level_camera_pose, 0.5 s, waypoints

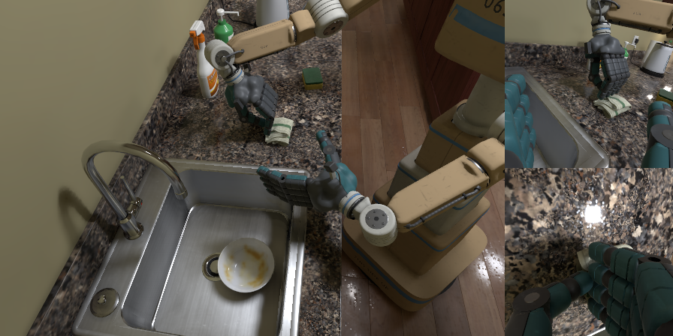R -18 739 811, 43 90 -7, 89 -43 -15, 0, tips 0 -8 177, 43 10 182, 14 10 182, -14 10 182, -43 10 182. L 63 661 567, -57 11 81, 78 -23 58, 156, tips 0 97 180, 43 -93 183, 14 -93 183, -14 -93 183, -43 -93 183. Camera 1650, -6 77 64, 100 8 0
R495685453543590493589457485000t500500500i500500500m500500500r500500500l500500500 L516665392443511581578477558156t500500500i500500500m500500500r500500500l500500500

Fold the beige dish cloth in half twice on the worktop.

R495683452543590494589457486000t500512495i500493497m500493497r500493497l500493497
